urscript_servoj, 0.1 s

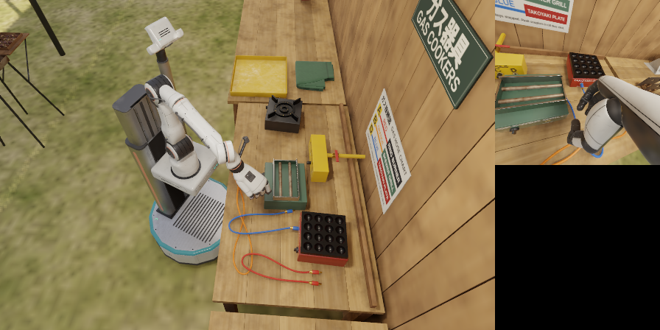R joints 16 -11 118 6 55 -26, 528 -38 1015, -11 27 -96, 97 -16 -16, 11, tips 24 43 155, 25 90 157, 9 62 105, -14 57 94, -31 55 84. Torso joints 423. Base. Camera 888 -733 2212, -30 52 -80, 88 48 -2
servoj([0.2858, -0.1859, 2.0640, 0.1055, 0.9517, -0.4562])
rq_move(234)
set_thumb([0.024, 0.043, 0.155])
set_index([0.025, 0.090, 0.157])
set_middle([0.009, 0.062, 0.105])
set_ring([-0.014, 0.057, 0.094])
set_little([-0.031, 0.055, 0.084])
set_torso([0.423])
set_base([0.000, 0.000, 0.0000])

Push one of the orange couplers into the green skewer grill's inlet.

servoj([0.3158, -0.2035, 2.0766, 0.1337, 1.1131, -0.7003])
set_thumb([0.024, 0.043, 0.154])
set_index([0.025, 0.089, 0.156])
set_middle([0.009, 0.061, 0.106])
set_ring([-0.015, 0.057, 0.094])
set_little([-0.030, 0.055, 0.084])
set_base([0.000, 0.000, -0.0003])
